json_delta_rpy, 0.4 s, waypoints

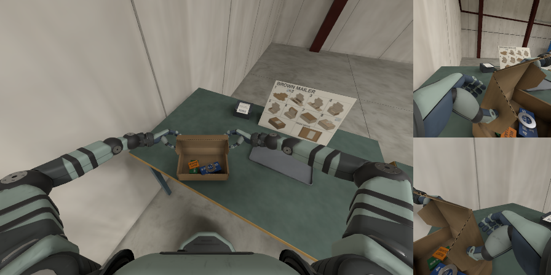R 546 -100 1027, -18 81 -56, 94 31 14, 46, tips 12 10 104, 18 69 105, 3 69 105, -11 70 102. L 546 141 1028, -19 -81 -56, -94 31 -13, 48, tips 12 -9 104, 18 -69 106, 3 -69 105, -10 -70 102. Base. Head 0 50. Camera 133 1 1559, 64 0 -77, 0 -100 0

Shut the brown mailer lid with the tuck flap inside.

{"right": {"position": {"x": -22.7, "y": 12.4, "z": -10.8}, "rotation": {"roll": -0.1, "pitch": -12.4, "yaw": 0.5}, "grip": 0.60, "thumb": {"thumb_x": 2.0, "thumb_y": -2.0, "thumb_z": 0.0}, "index": {"index_x": 0.0, "index_y": 0.2, "index_z": 0.0}, "middle": {"middle_x": 0.0, "middle_y": 0.2, "middle_z": 0.0}, "ring": {"ring_x": 0.0, "ring_y": 0.2, "ring_z": 0.0}}, "left": {"position": {"x": -21.7, "y": -11.3, "z": -11.8}, "rotation": {"roll": 0.1, "pitch": -13.0, "yaw": -0.1}, "grip": 0.58, "thumb": {"thumb_x": 2.3, "thumb_y": -0.4, "thumb_z": -0.1}, "index": {"index_x": 0.0, "index_y": 0.8, "index_z": 0.0}, "middle": {"middle_x": 0.0, "middle_y": -0.2, "middle_z": 0.0}, "ring": {"ring_x": 0.0, "ring_y": -0.2, "ring_z": 0.0}}, "base": {"forward": 0.3, "left": -0.6, "turn_left": 0.1}, "head": {"pan": -1.0, "tilt": -0.9}}
